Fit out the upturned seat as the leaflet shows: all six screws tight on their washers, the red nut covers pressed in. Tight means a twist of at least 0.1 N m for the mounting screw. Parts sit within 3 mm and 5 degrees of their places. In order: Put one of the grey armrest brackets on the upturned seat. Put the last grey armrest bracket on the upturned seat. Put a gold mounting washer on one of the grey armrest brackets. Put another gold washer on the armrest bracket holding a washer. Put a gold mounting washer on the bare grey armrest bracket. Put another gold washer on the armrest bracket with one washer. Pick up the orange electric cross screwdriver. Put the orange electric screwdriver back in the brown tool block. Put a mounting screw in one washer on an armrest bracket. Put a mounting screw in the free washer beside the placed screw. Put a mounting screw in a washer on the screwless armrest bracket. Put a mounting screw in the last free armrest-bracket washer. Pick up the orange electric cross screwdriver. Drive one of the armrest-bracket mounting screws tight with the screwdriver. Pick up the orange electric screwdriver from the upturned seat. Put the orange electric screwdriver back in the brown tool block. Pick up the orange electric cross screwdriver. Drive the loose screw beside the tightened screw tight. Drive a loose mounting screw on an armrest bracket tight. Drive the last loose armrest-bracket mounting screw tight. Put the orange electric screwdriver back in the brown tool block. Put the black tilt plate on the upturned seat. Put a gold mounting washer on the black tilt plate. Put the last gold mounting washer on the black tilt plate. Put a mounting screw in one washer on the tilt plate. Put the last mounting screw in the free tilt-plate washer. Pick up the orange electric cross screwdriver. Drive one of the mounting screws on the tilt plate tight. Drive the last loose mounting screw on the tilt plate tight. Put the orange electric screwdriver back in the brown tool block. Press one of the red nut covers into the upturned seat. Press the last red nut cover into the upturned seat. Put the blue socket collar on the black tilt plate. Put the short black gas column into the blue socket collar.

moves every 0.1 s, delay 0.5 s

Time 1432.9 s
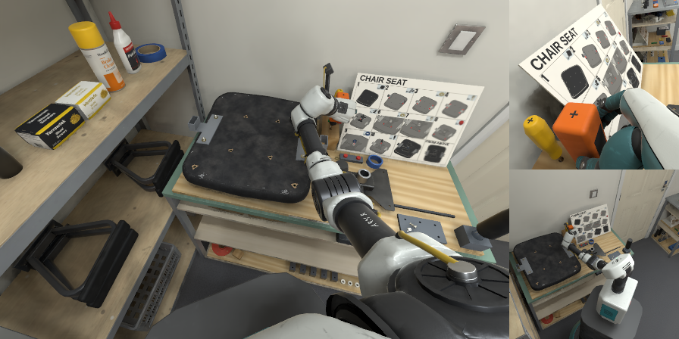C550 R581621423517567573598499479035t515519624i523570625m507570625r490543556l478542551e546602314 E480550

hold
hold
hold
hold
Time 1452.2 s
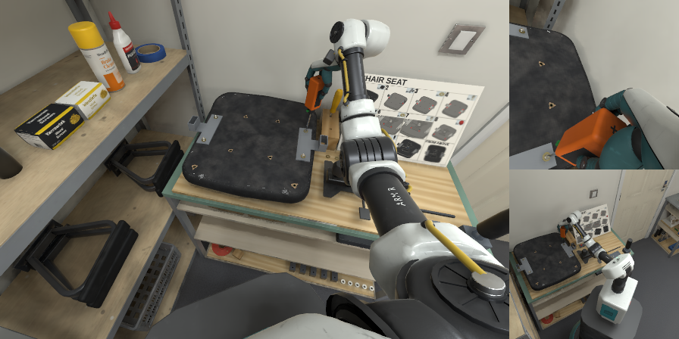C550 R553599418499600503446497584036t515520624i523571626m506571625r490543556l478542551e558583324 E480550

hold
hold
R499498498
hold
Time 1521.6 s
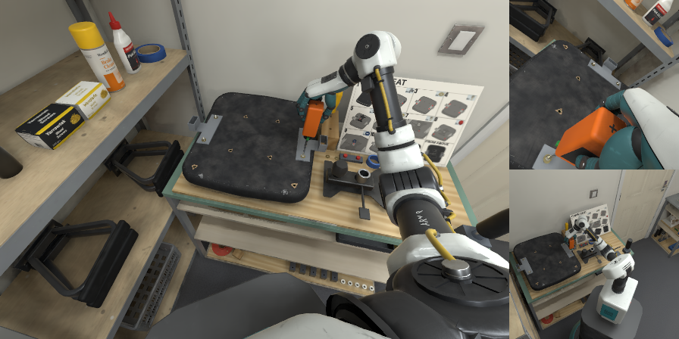C550 R543599383498600501403497525035t516520624i523570625m507570625r490543555l478542551e579591311 E480550

hold
hold
hold
Rt501535489i499483496
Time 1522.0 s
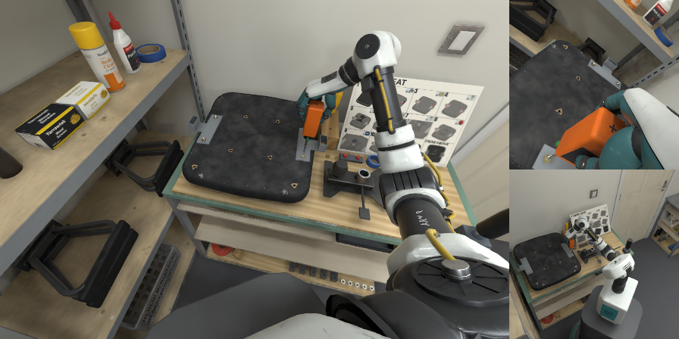C550 R543599383498600501403497525035t516520624i523570625m507570625r490543555l478542551e579591311 E480550

hold
hold
hold
hold
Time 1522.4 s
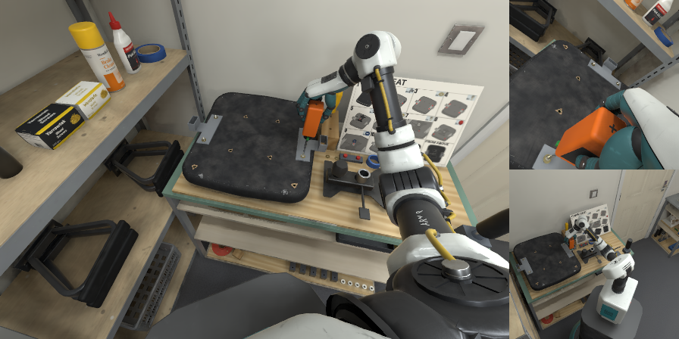C550 R543599383498600501403497525035t516520624i523570625m507570625r490543555l478542551e579591311 E480550

hold
Rt504535488
hold
hold
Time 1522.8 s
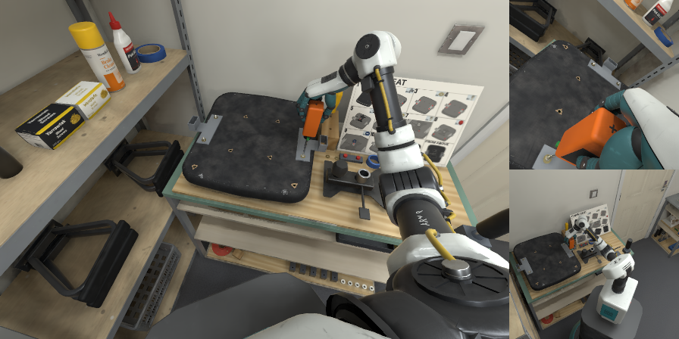C550 R543599383497600501403497525036t515520624i525570626m507571625r490543555l478542551e579591311 E480550

hold
hold
hold
hold
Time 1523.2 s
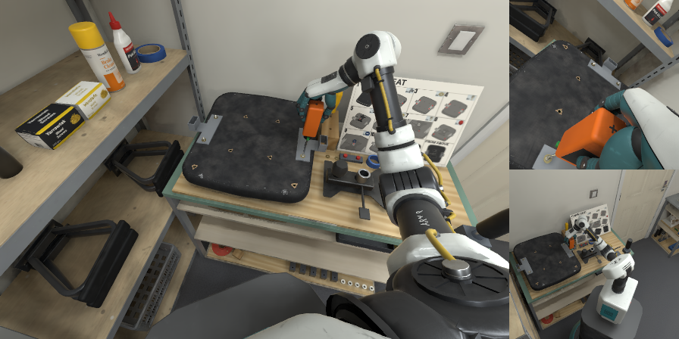C550 R543599383497600501403497525036t515520624i525570626m507571625r490543555l478542551e579591311 E480550

hold
hold
hold
hold
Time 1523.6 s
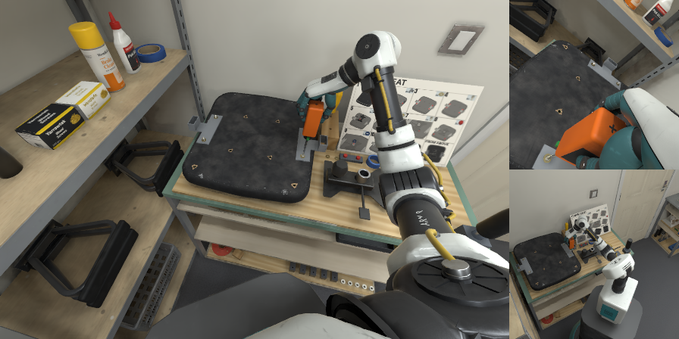C550 R543599383497600501403497525036t515520624i525570626m507571625r490543555l478542551e579591311 E480550

hold
hold
hold
hold
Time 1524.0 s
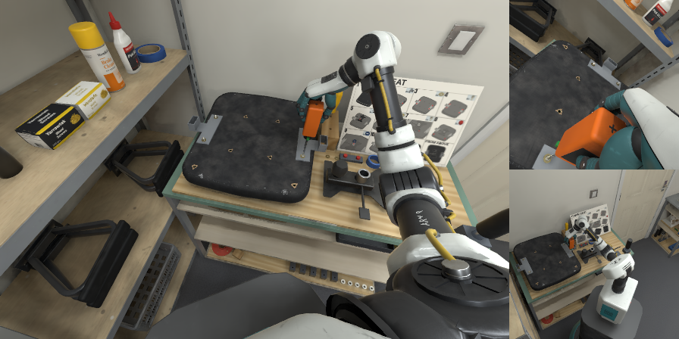C550 R543599383497600501403497525036t515520624i525570626m507571625r490543555l478542551e579591311 E480550

hold
hold
hold
hold
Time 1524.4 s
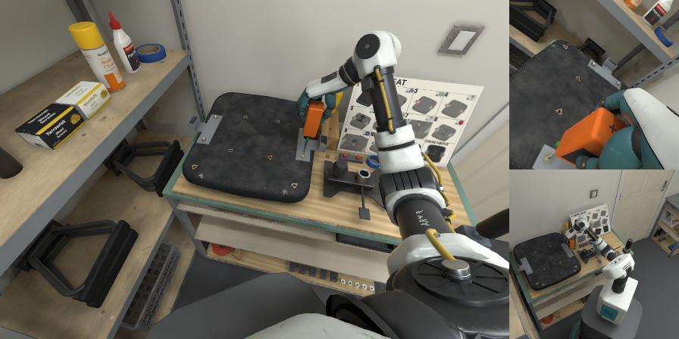C550 R543599383497600501403497525036t515520624i525570626m507571625r490543555l478542551e579591311 E480550

Rt504535488i497483495
hold
hold
hold
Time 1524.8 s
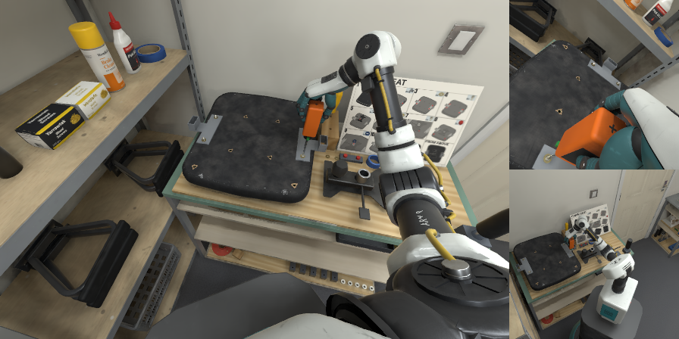C550 R543599383497600501403497525036t515520624i525570626m507571625r490543555l478542551e579591311 E480550

hold
hold
hold
hold
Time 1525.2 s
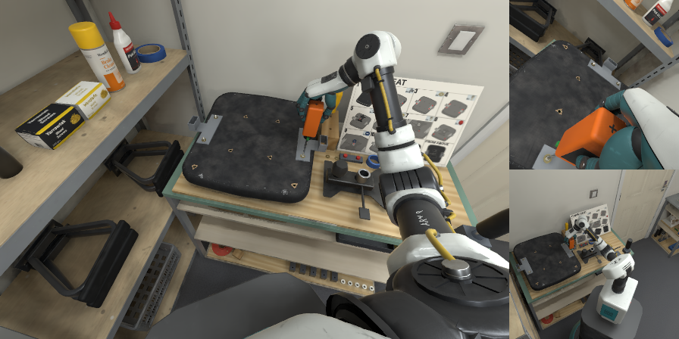C550 R543599383497600501403497525036t516520624i524570626m507571625r490543555l478542551e579591311 E480550

hold
hold
hold
hold
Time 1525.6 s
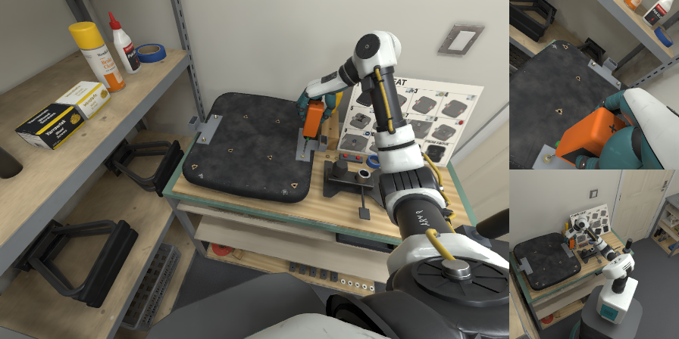C550 R543599383497600501403497525036t516520624i524570626m507571625r490543555l478542551e579591311 E480550

hold
hold
hold
hold
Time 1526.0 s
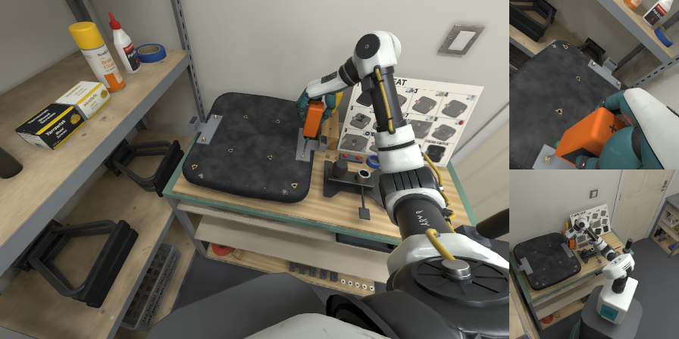C550 R543599383497600501403497525036t516520624i524570626m507571625r490543555l478542551e579591311 E480550

hold
hold
hold
hold
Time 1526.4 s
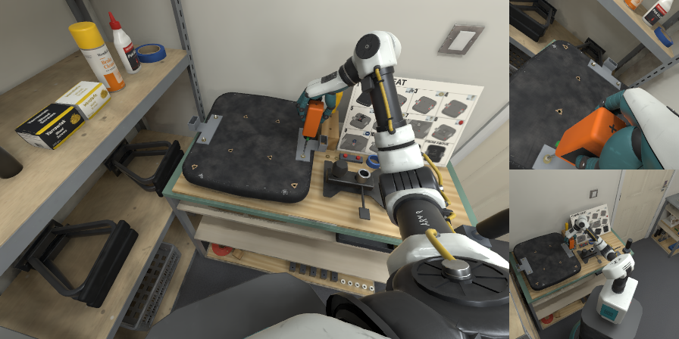C550 R543599383497600501403497525036t516520624i524570626m507571625r490543555l478542551e579591311 E480550

hold
hold
hold
hold
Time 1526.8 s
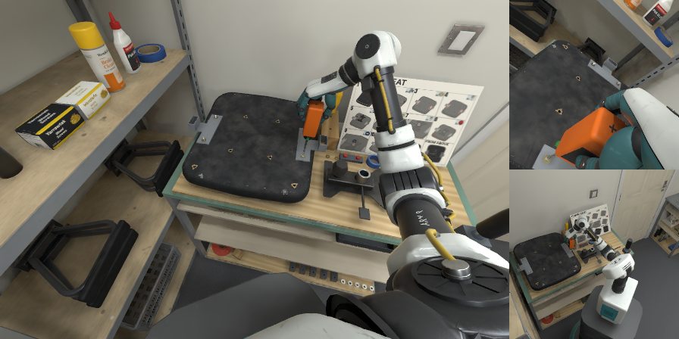C550 R543599383497600501403497525036t516520624i524570626m507571625r490543555l478542551e579591311 E480550

hold
hold
hold
hold
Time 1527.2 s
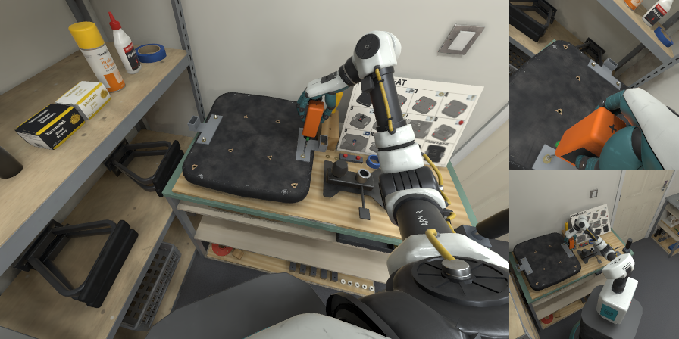C550 R543599383497600501403497525036t516520624i524570626m507571625r490543555l478542551e579591311 E480550

hold
hold
hold
hold
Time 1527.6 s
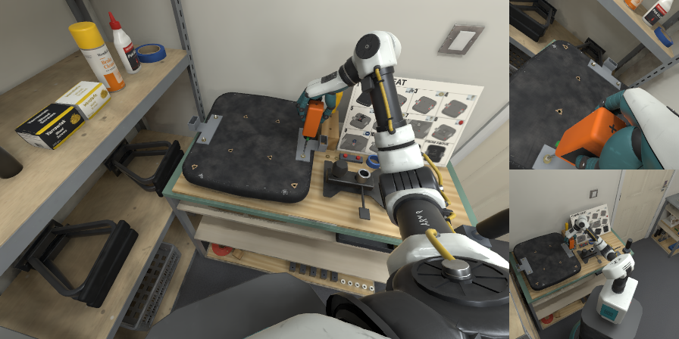C550 R543599383497600501403497525036t516520624i524570626m507571625r490543555l478542551e579591311 E480550

hold
hold
hold
hold
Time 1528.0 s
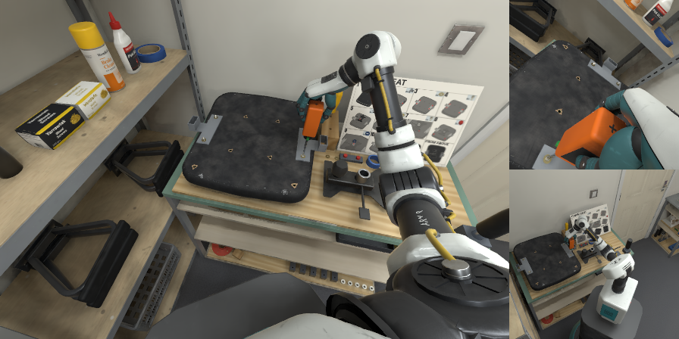C550 R543599383497600501403497525036t516520624i524570626m507571625r490543555l478542551e579591311 E480550

hold
hold
hold
hold
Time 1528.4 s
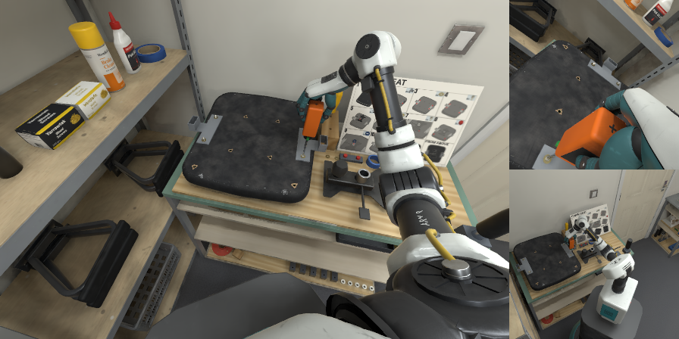C550 R543599383497600501403497525036t516520624i524570626m507571625r490543555l478542551e579591311 E480550

hold
hold
hold
hold
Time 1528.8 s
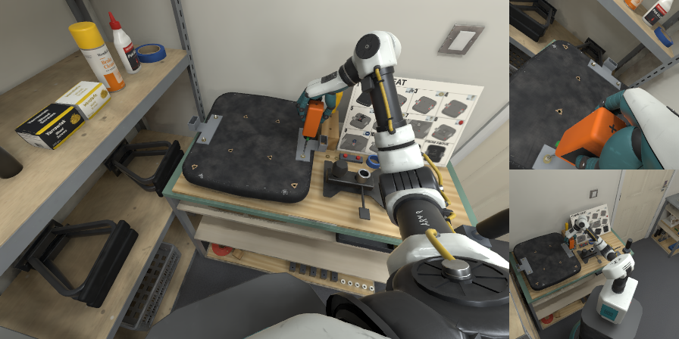C550 R543599383497600501403497525036t516520624i524570626m507571625r490543555l478542551e579591311 E480550

hold
hold
hold
hold
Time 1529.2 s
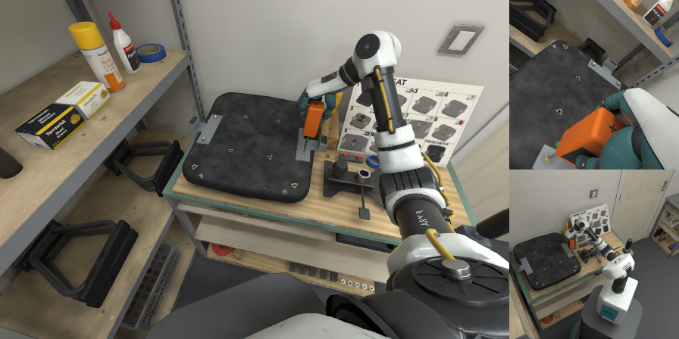C550 R543599383497600501403497525036t516520624i524570626m507571625r490543555l478542551e579591311 E480550

hold
hold
hold
hold
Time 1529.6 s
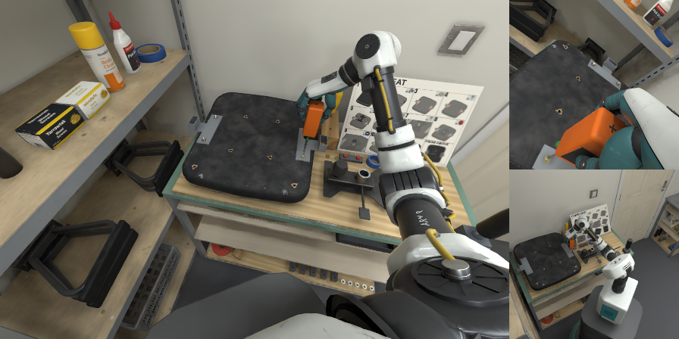C550 R543599383497600501403497525036t516520624i524570626m507571625r490543555l478542551e579591311 E480550

R500500499
hold
Rm498483494
R499500498
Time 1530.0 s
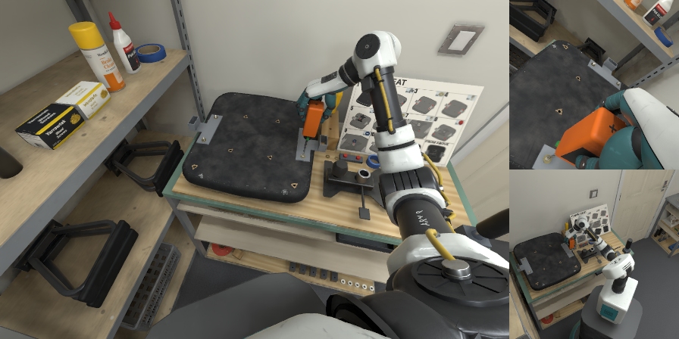C550 R543599383497600501403497525036t516520624i524570626m507571625r490543555l478542551e579591311 E480550

hold
R499500499
hold
hold
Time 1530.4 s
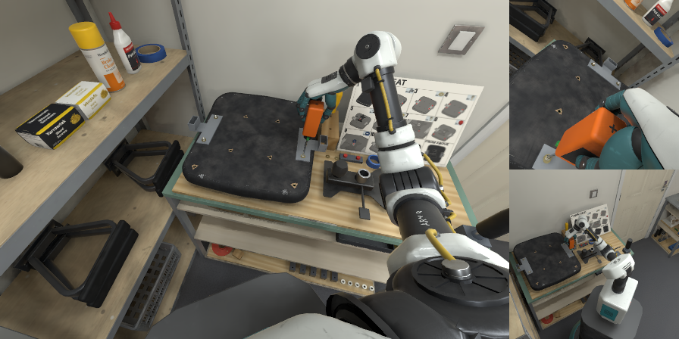C550 R544599384497600502403497525035t516520624i524570626m507571625r490543555l478542551e579591311 E480550

R499501499500501500500
hold
hold
hold
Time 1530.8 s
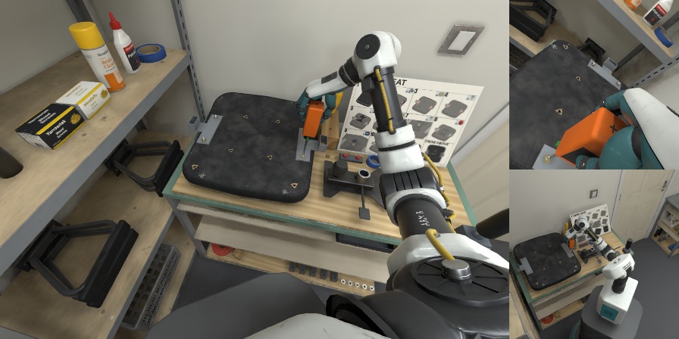C550 R543599383497600502403497525035t516520624i523571626m506571625r490543555l478542551e579591311 E480550

hold
hold
hold
hold
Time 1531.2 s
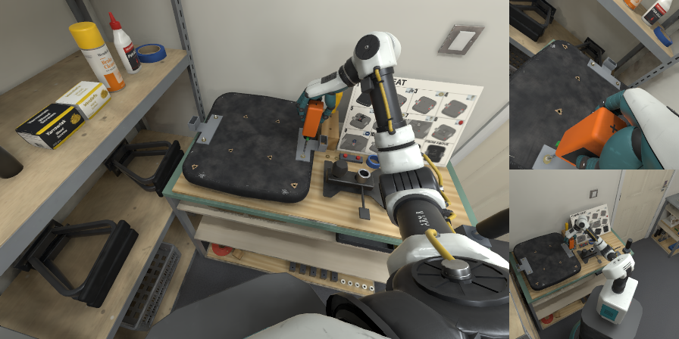C550 R543599384497600502403497526035t516520624i523571626m506571625r490543555l478542551e579592311 E480550

R499500499
hold
hold
R500500500
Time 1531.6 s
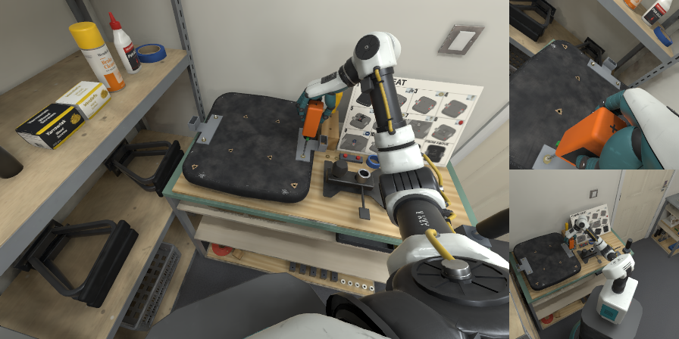C550 R543599384497600502403497526035t516520624i523571626m505571625r490543555l478542551e579592311 E480550

R500500500500501500500
hold
hold
R499500498
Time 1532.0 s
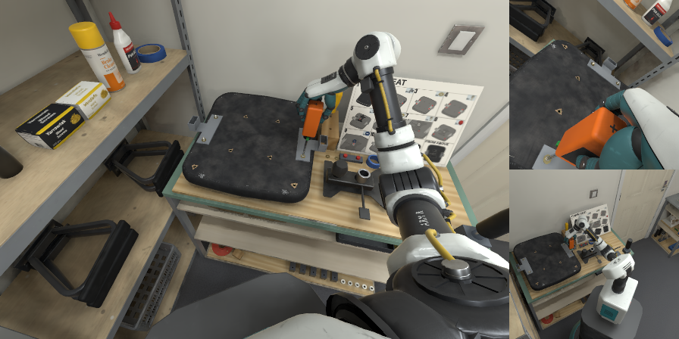C550 R543599384497600502403497526035t516520624i523571626m505571625r490543555l478542551e579592311 E480550

hold
hold
Rt502535488i499483495
hold
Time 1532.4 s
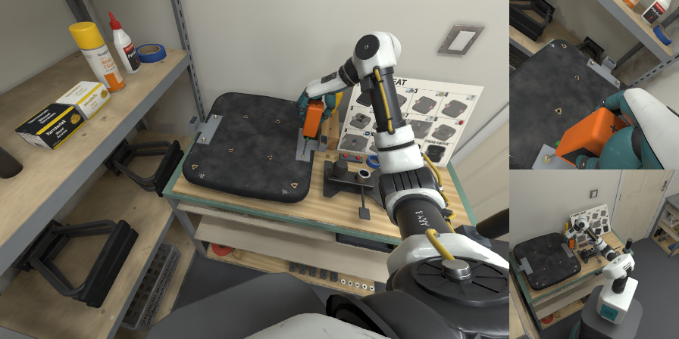C550 R543599384497600501404497526035t516520624i523571626m505571625r490543555l478542551e579592311 E480550

hold
R500498499
R500497498
hold
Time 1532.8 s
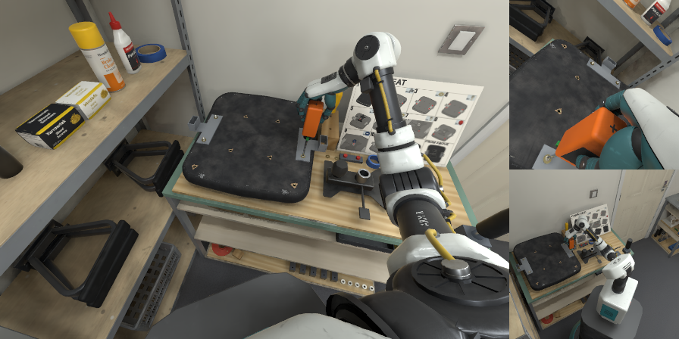C550 R543599384497600501404497526035t516520624i524571626m505571625r490543555l478542551e579592311 E480550

hold
hold
hold
hold
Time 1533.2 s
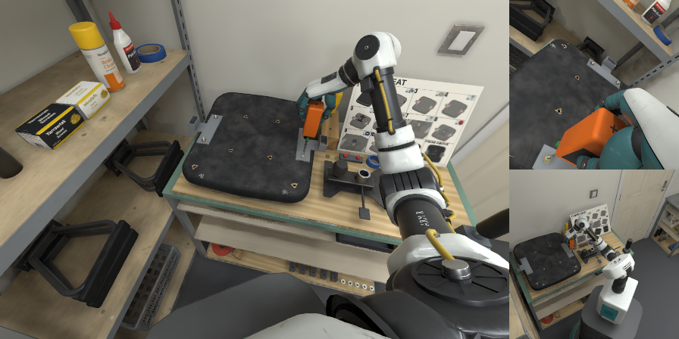C550 R543599384497600501404497526035t515520624i525570625m506571625r490543555l478542551e579592311 E480550

hold
hold
hold
Rt505535488
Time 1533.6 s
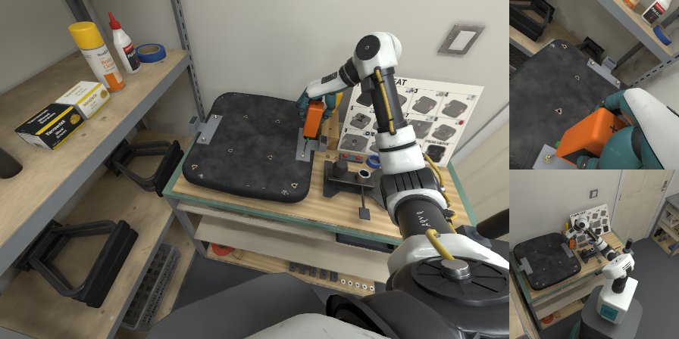C550 R543599383497600501404497526035t514520624i525570625m506571625r490543555l478542551e579591310 E480550

hold
hold
hold
hold
hold
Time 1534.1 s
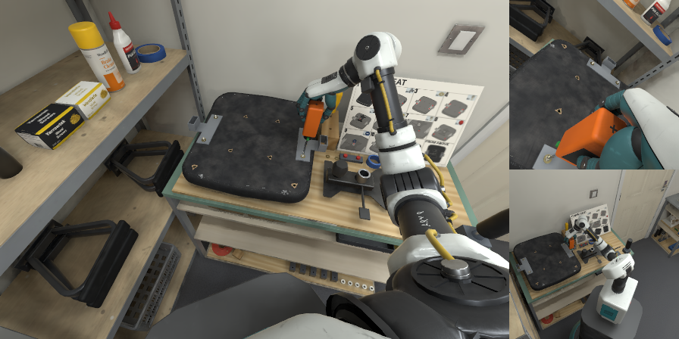C550 R543599383497600501404497526035t514520624i525570625m506571625r490543555l478542551e579591310 E480550

hold
hold
hold
hold
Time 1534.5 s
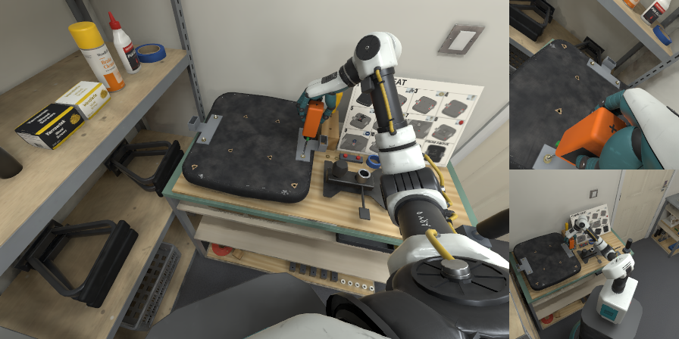C550 R543599383497600501404497526036t516520624i525571626m506571625r490543555l478542551e579591310 E480550

hold
hold
hold
hold
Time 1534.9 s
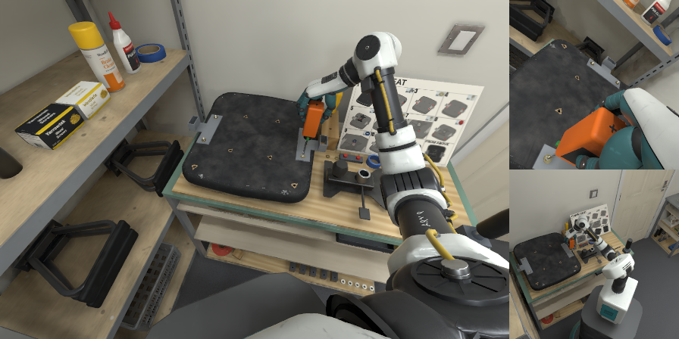C550 R543599383497600501404497526036t516520624i525571626m506571625r490543555l478542551e579591310 E480550

hold
hold
hold
hold
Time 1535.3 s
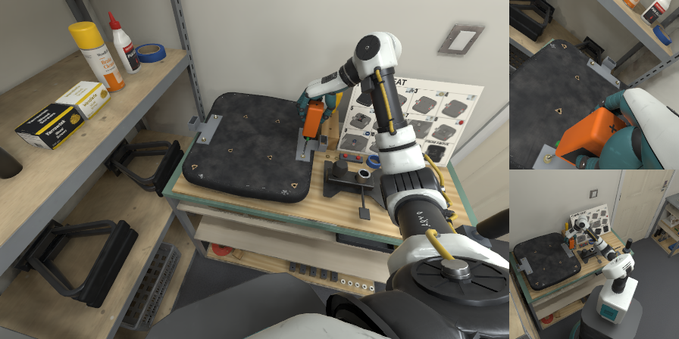C550 R543599383497600501404497526036t516520624i525571626m506571625r490543555l478542551e579591310 E480550

hold
hold
hold
hold
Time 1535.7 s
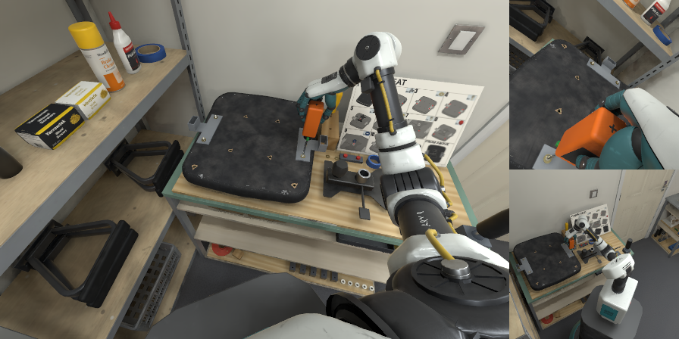C550 R543599383497600501404497526036t516520624i525571626m506571625r490543555l478542551e579591310 E480550

hold
hold
hold
hold
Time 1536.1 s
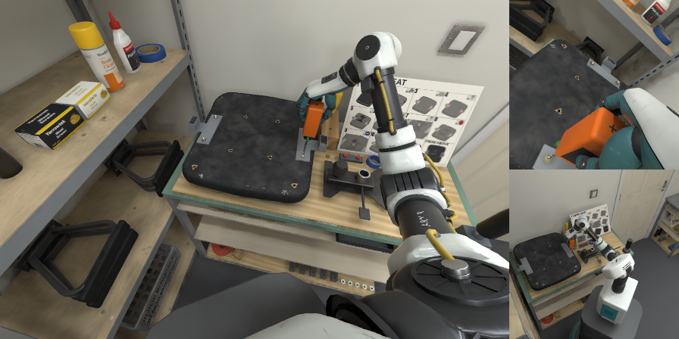C550 R543599383497600501404497526036t516520624i525571626m506571625r490543555l478542551e579591310 E480550

hold
Rt502535488i497482495m500483494
hold
hold
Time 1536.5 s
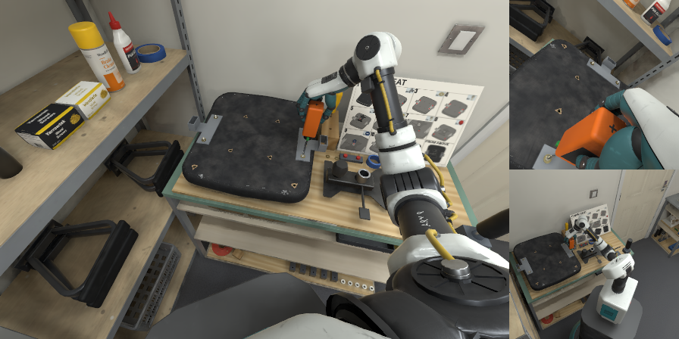C550 R543599383497600501404497526036t516520624i525571626m506571625r490543555l478542551e579591310 E480550

hold
hold
hold
hold
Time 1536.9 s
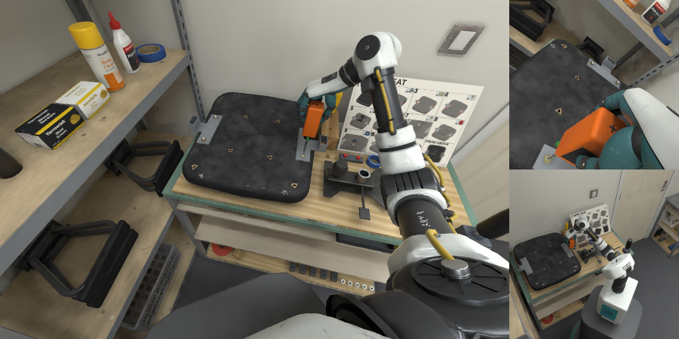C550 R543599383497600501404497526036t516520624i524571626m506571625r490543555l478542551e579591310 E480550

hold
hold
hold
hold
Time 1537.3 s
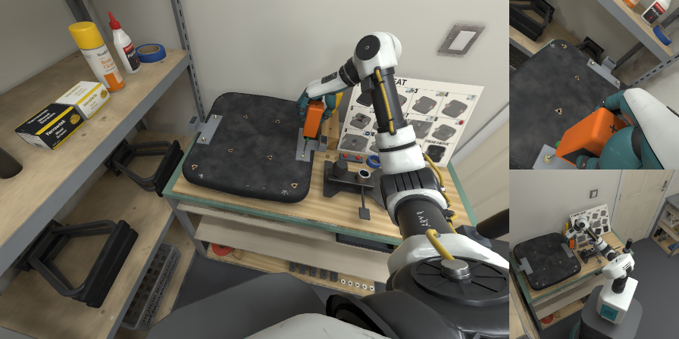C550 R543599383497600501404497526036t515520624i524571626m506571625r490543555l478542551e579591310 E480550

hold
hold
hold
R499498499
R499499499
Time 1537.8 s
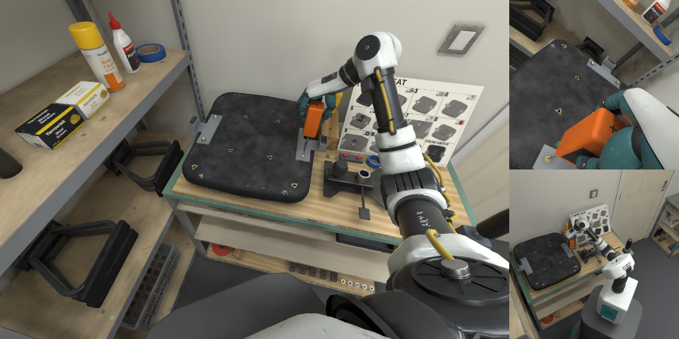C550 R543599383497600501404497526036t515520624i524571626m506571625r490543555l478542551e579591310 E480550

hold
R500499498
hold
hold
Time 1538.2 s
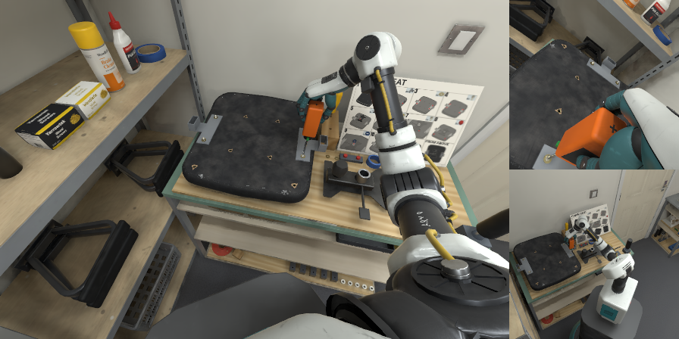C550 R543599383497600501404497526036t515520624i524571626m506571625r490543555l478542551e579591310 E480550

hold
hold
hold
hold
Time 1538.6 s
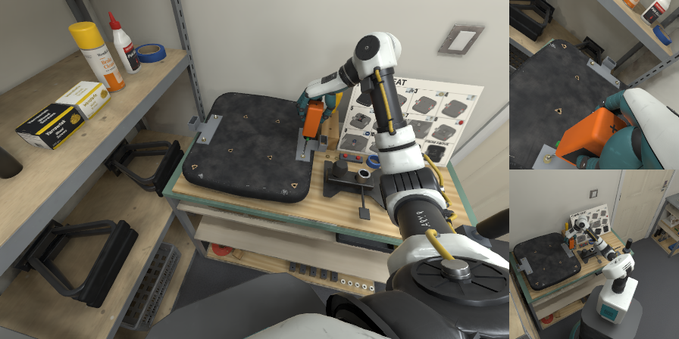C550 R543599383497600501404497526036t515520624i524571626m506571625r490543555l478542551e579592311 E480550

R499499499500504500500
R499499499500508500500
R499499499500510500500
R499499499501510500500
R499499498500510500500
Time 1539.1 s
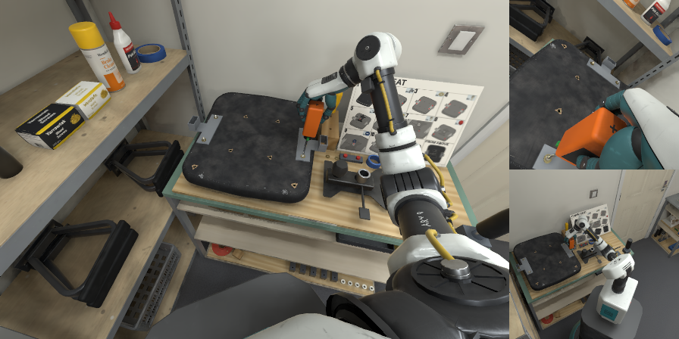C550 R544599383497600501404497526036t515520624i524571625m506571625r490543555l478542551e579591311 E480550

R499499498500510500500t505535489
R499499499500510500500
R499498499500510500500
R499498499500510500500
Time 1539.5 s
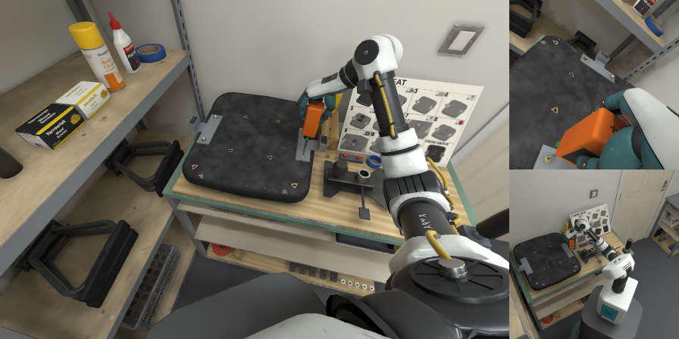C550 R544599384497600502407497536035t515520624i524571625m506571625r490543555l478542551e581592309 E480550

R499498499501510500500
R499499499501510500500
R499499499500510500500
R499499499500509500500
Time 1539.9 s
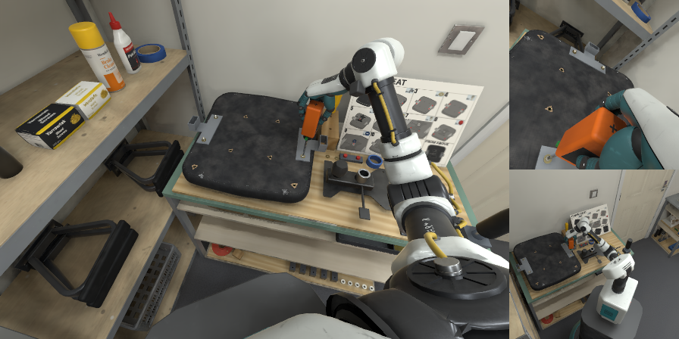C550 R544599384497600502413497549036t516520624i524571626m506571625r490543555l478542551e583593307 E480550

R499499499500509500500
R499498499500510500500
R499498499500510500500
R499499499500510500500
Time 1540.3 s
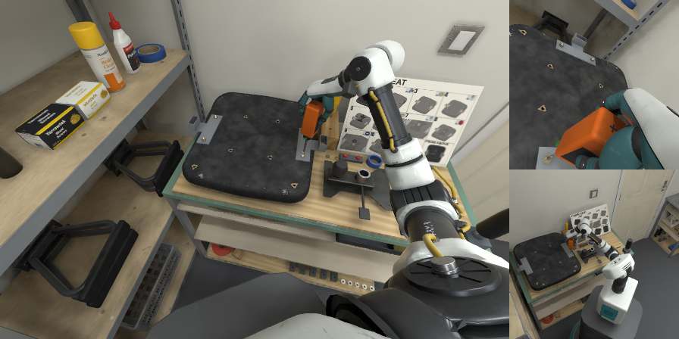C550 R544599384498600503421496561036t516520624i524571626m506571625r490543555l478542551e584595305 E480550

R498499499500510500500
R498499499500510500500
R499498499500509500500
R500498499500510500500
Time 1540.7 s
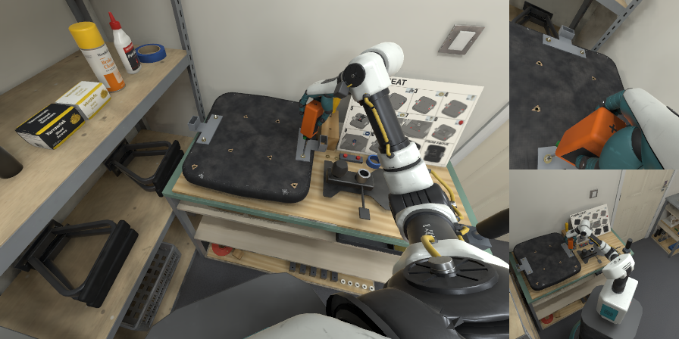C550 R544599384498600503430497571036t516520624i524571626m506571625r490543555l478542551e584596303 E480550

R499498499500510500500
R499498499500510499500t502535488
R499498499500509499500
R499499499500510500500
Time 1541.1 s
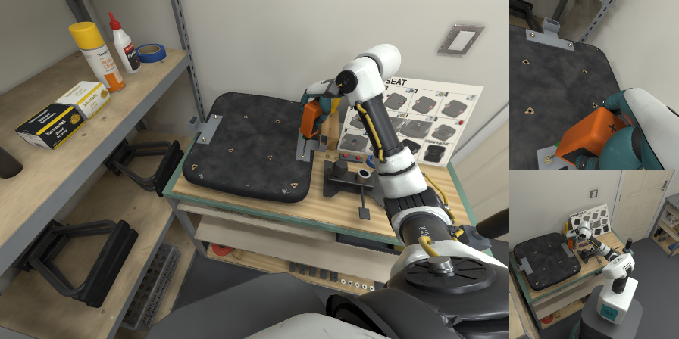C550 R544599384498600503441496580036t516520624i524571626m506571625r490543555l478542551e582598303 E480550

R499499498500510500500
R499499498500510500500
R499499498500510500500
R499499499500509500500
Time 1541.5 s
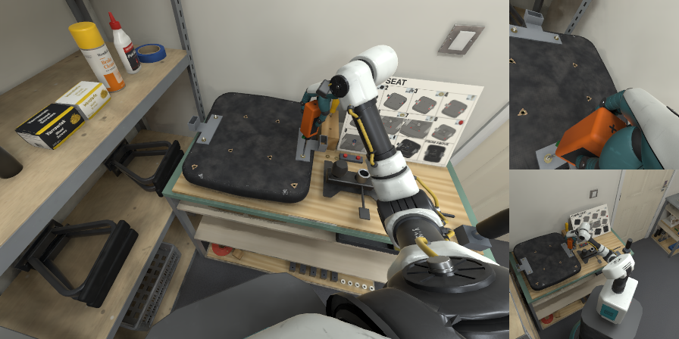C550 R544599384499600503453497588036t516520624i524571626m506571625r490543555l478542551e580601303 E480550

R499499499500509499500
R499499499500510499500
R499499499500510500500
R499499499500510500500
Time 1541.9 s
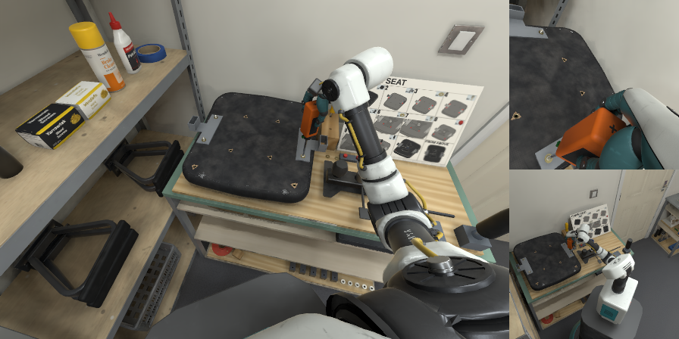C550 R544599383499600503465497594036t515520624i524570625m506571625r490543555l478542551e576604303 E480550

R499499499500509500500
R499499500500509500500
R499499500500510499500
R499499499500510499500
